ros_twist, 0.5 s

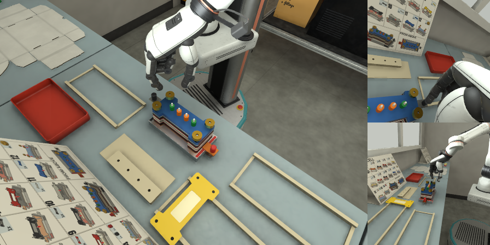R 429 374 133, 0 1 -100, 92 -38 0, 31, tips 21 28 177, 21 98 178, 9 62 105, -14 57 93, -30 56 84. Base. Camera 632 753 561, -32 -48 -82, -85 53 2

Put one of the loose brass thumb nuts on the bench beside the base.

twist: {linear: {x: 0.008, y: 0.004, z: -0.054}, angular: {x: 0.01, y: -0.01, z: -0.14}}
gripper: {position: 0.022}
thumb: {thumb_x: 0.000, thumb_y: 0.005, thumb_z: 0.000}
index: {index_x: 0.001, index_y: 0.000, index_z: 0.000}
middle: {middle_x: -0.002, middle_y: 0.000, middle_z: 0.001}
ring: {ring_x: 0.000, ring_y: 0.001, ring_z: 0.001}
little: {little_x: 0.001, little_y: 0.000, little_z: 0.002}
cmd_vel: {linear: {x: 0.000, y: 0.000}, angular: {z: 0.000}}
